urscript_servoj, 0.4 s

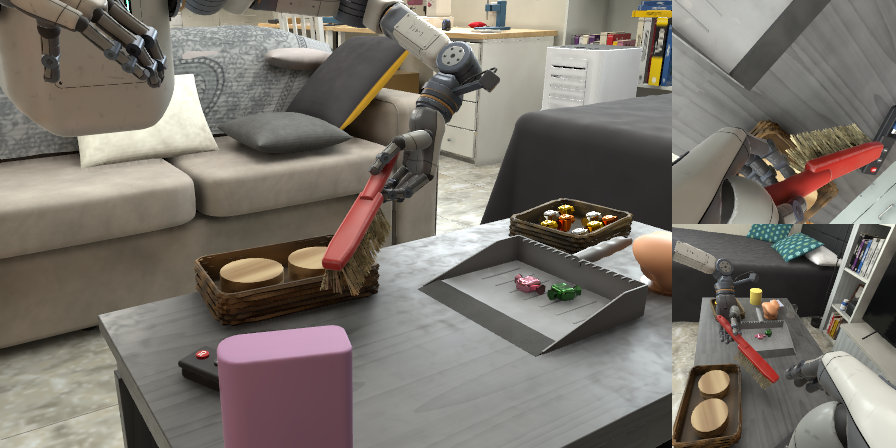R joints 74 52 -56 110 -68 71 -173, 370 -53 362, -36 31 -88, 56 83 6, 96, tips 15 -12 123, 21 106 124, 4 106 125, -13 107 122, -28 104 102. L joints 26 85 -48 83 -50 72 -117, 347 320 184, -6 -97 -24, -17 -23 96, 15, tips 22 -36 123, 23 -71 125, 4 -63 121, -12 -79 122, -28 -81 109. Torso joints 360. Camera 1114 -206 427, -81 48 -32, 51 86 -1
servoj([1.2894, 0.9106, -0.9847, 1.9112, -1.1861, 1.2406, -3.0139]) # right
rq_move(0) # right
set_thumb([0.015, -0.012, 0.123]) # right
set_index([0.021, 0.106, 0.124]) # right
set_middle([0.004, 0.106, 0.125]) # right
set_ring([-0.013, 0.107, 0.122]) # right
set_little([-0.028, 0.104, 0.102]) # right
servoj([0.4451, 1.4778, -0.8361, 1.4483, -0.8752, 1.2566, -2.0478]) # left
rq_move(214) # left
set_thumb([0.022, -0.036, 0.123]) # left
set_index([0.023, -0.071, 0.125]) # left
set_middle([0.004, -0.063, 0.121]) # left
set_ring([-0.012, -0.079, 0.122]) # left
set_little([-0.028, -0.081, 0.109]) # left
set_torso([0.360])

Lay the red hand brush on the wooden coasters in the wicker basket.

servoj([0.4026, 1.3337, -0.8545, 1.2470, -0.8706, 1.5496, -2.5978]) # left
rq_move(253) # left
set_thumb([0.021, -0.061, 0.111]) # left
set_index([0.023, -0.057, 0.121]) # left
set_middle([0.004, -0.054, 0.118]) # left
set_little([-0.027, -0.082, 0.109]) # left
